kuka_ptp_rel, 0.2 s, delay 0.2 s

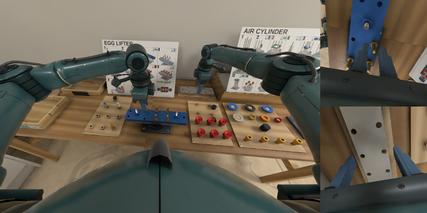R joints 90 22 -105 45 101 -80 -62, 625 -233 42, 0 0 -100, -100 10 0, 72. L joints 85 27 -82 105 87 -96 -17, 419 65 106, 1 0 -100, 100 -9 1, 21. Torso joints 317. Base. Head 0 49. Camera 108 0 454, 66 0 -75, 0 -100 0

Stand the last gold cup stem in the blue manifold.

R: PTP_REL {A1 -0.08, A2 0.03, A3 -0.02, A4 0.05, A5 -0.03, A6 0.11, A7 0.02}
L: PTP_REL {A1 -0.62, A2 7.84, A3 0.89, A4 6.20, A5 0.63, A6 -0.22, A7 -1.64}
SET_torso({t1 1.0})
